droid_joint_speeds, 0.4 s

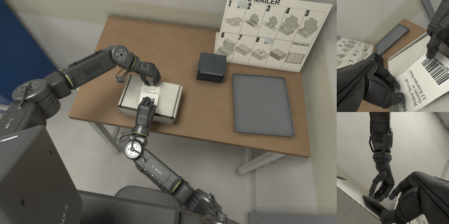R joints 10 7 -61 91 -86 -65 94, 493 22 906, 86 -7 -50, 50 -4 87, 14, tips 12 19 105, 13 54 105, 6 36 62, -9 34 55, -18 33 49. L joints 65 21 -78 59 104 -52 -58, 593 25 894, 1 -10 -100, -17 98 -10, 11, tips 17 -26 105, 18 -50 106, 3 -51 105, -10 -51 102, -23 -52 92. Torso joints 782. Base. Camera 126 -112 1652, 41 6 -91, 16 -99 1

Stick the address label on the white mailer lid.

[0.10, -0.06, 0.24, 0.22, 0.56, 0.17, -0.54, 0.90, 0.003, 0.018, 0.001, 0.000, 0.000, 0.000, 0.000, 0.000, 0.000, 0.000, 0.000, 0.000, 0.001, 0.000, 0.003, 0.00, -0.02, 0.01, -0.04, 0.01, -0.01, -0.03, 0.75, -0.008, -0.004, -0.001, 0.000, 0.000, 0.000, 0.000, 0.000, 0.000, 0.000, 0.000, 0.000, 0.000, 0.000, 0.000, 0.000, 0.000, 0.000, 0.000]
